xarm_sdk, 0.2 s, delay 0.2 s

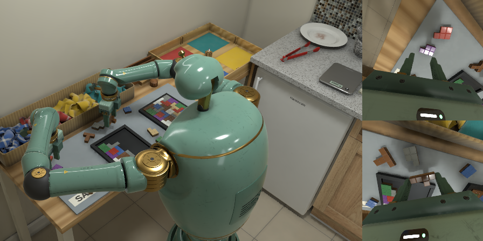R 568 18 65, 0 0 -100, 45 -89 0, 63. L 509 339 86, 0 0 -100, 40 -92 0, 42. Base. Camera -439 812 1215, 46 -59 -67, -73 -67 9
right.set_servo_cartesian([567.8, 17.9, 64.8, -179.9, 0.1, 26.6])
right.set_gripper_position(486)
left.set_servo_cartesian([509.2, 338.9, 86.3, -179.8, 0.1, 23.7])
left.set_gripper_position(324)
base.move(0.0, 0.0, 0.0)

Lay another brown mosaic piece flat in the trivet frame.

right.set_servo_cartesian([537.3, 66.5, 64.4, -180.0, 0.3, 11.4])
right.set_gripper_position(466)
left.set_servo_cartesian([509.1, 338.7, 86.4, -179.8, 0.1, 23.7])
base.move(0.2, 0.2, 0.0)
